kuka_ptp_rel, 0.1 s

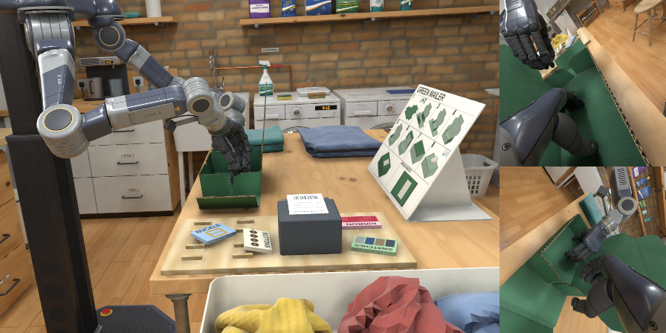R joints 60 48 -76 85 79 -67 -83, 518 -191 966, 37 2 -93, 2 100 3, 40, tips 15 19 124, 21 74 125, 4 74 125, -13 75 121, -27 77 110. L joints 18 47 -73 63 72 -56 -50, 498 -29 877, 1 -1 -100, -16 99 -1, 74, tips 16 -2 124, 22 -90 126, 4 -92 125, -12 -92 121, -28 -94 108. Torso joints 695. Base. Camera 627 -1327 1283, -6 96 -28, 100 5 -5

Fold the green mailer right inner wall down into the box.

R: PTP_REL {A1 1.59, A2 -0.28, A3 1.64, A4 -3.49, A5 3.85, A6 -2.80, A7 -4.24}
R: GRIP(40.6)
L: GRIP(59.2)
L: SET_thumb({thumb_x -0.8, thumb_y 1.9, thumb_z -0.8})
